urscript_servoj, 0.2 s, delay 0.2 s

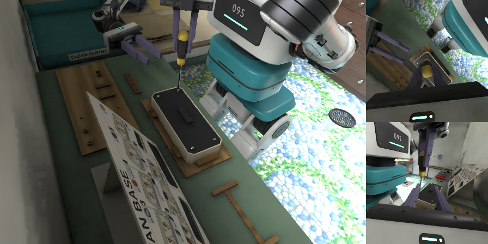R joints 73 69 -93 103 -8 69 73, 352 -123 145, -25 97 -7, 97 25 0, 44. L joints 120 8 -84 102 121 -93 -30, 301 -37 215, 0 0 -100, -81 59 0, 29. Torso joints 277. Base. Camera 672 467 583, -42 -52 -74, -83 55 9
servoj([1.2790, 1.2046, -1.6296, 1.7983, -0.1415, 1.1969, 1.2797]) # right
rq_move(167) # right
servoj([2.0906, 0.1324, -1.4712, 1.7758, 2.1111, -1.6174, -0.5210]) # left
rq_move(198) # left
set_torso([0.277])
set_base([0.000, 0.000, 0.0000])

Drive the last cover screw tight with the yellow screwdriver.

servoj([1.2790, 1.2042, -1.6296, 1.7975, -0.1413, 1.1974, 1.2799]) # right
rq_move(168) # right
servoj([2.0824, 0.1327, -1.4755, 1.7839, 2.1031, -1.6108, -0.5166]) # left
rq_move(254) # left
